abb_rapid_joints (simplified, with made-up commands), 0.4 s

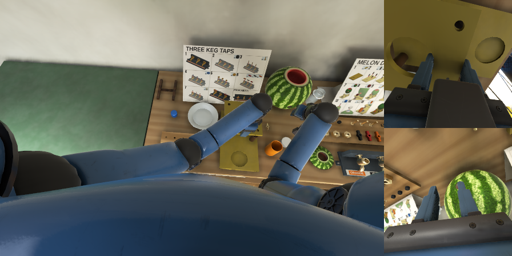R joints 31 7 104 6 -82 -7, 516 -452 150, 45 -16 -88, 38 92 3, 36. L joints -50 34 63 0 -96 -40, 437 -204 119, 0 0 -100, -100 -1 0, 51. Torso joints 742. Base. Camera 89 5 864, 40 4 -91, 9 -100 0
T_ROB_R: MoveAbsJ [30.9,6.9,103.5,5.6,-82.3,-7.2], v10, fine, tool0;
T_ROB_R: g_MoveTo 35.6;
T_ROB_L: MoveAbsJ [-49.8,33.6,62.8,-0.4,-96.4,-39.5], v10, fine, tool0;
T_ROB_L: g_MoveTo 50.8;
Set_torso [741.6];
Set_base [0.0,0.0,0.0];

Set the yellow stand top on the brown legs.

T_ROB_R: MoveAbsJ [31.0,6.8,103.6,5.6,-82.3,-7.3], v10, fine, tool0;
T_ROB_L: MoveAbsJ [-50.4,33.2,61.2,-0.4,-94.2,-38.9], v40, fine, tool0;
T_ROB_L: g_MoveTo 45.0;
Set_base [0.0,0.1,0.0];
